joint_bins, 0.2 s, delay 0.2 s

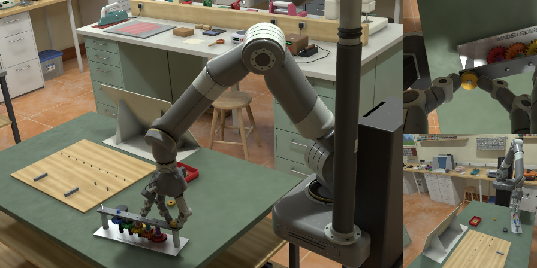R joints -62 24 -31 118 5 51 9, 437 268 110, -1 0 -100, 100 -4 -1, 22, tips 0 -24 176, 30 103 173, 0 21 177, -30 94 177. Torso joints 781. Base. Camera -591 1182 1042, 63 -65 -43, -74 -66 -8

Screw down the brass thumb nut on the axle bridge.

110 135 105 128 144 133 193 12 128 128 128 128 128 128 128 128 128 128 128 128 129 128 128 128
